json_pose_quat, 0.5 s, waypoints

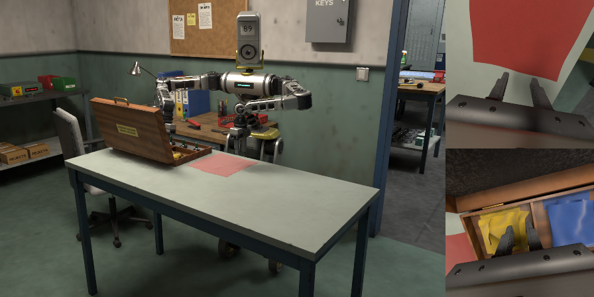R 478 -289 74, 22 -4 -97, -15 -99 0, 25. L 422 136 94, 0 0 -100, -99 16 0, 44. Base. Camera 2037 950 680, -83 -47 -30, -49 87 -1
{"right": {"position": [0.478, -0.289, 0.074], "rotation": [0.009, 0.990, -0.077, 0.114], "gripper": 0.025}, "left": {"position": [0.422, 0.136, 0.094], "rotation": [0.001, -0.648, 0.762, -0.002], "gripper": 0.044}, "base": [0.000, 0.000, 0.000]}

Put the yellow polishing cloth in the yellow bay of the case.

{"right": {"position": [0.479, -0.292, 0.041], "rotation": [0.009, 0.991, -0.080, 0.106]}, "left": {"gripper": 0.054}}
